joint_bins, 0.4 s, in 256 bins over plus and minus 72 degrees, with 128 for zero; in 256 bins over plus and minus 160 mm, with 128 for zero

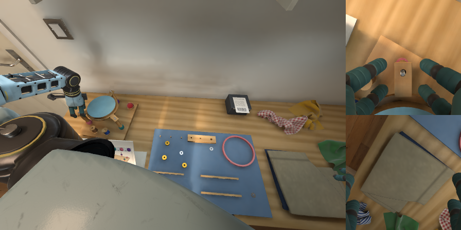R joints 90 94 -91 113 90 -89 -41, 378 -439 283, 0 0 -100, 50 87 0, 112, tips 19 -66 131, 19 66 131, -19 66 131, -19 -66 131. L joints 81 106 -112 93 74 -70 -138, 217 646 142, -23 22 -95, 66 75 1, 38, tips 18 27 131, 19 -27 131, -19 -27 131, -19 27 131. Torso joints 801. Base. Head 29 57. Camera 113 34 707, 47 26 -84, 48 -88 0

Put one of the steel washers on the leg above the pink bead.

127 128 129 128 128 128 128 255 128 128 128 128 128 128 128 128 128 128 128 128 133 134 135 137 126 115 128 92 128 130 128 128 127 128 128 127 128 128 129 128 129 128 128 128 128 128
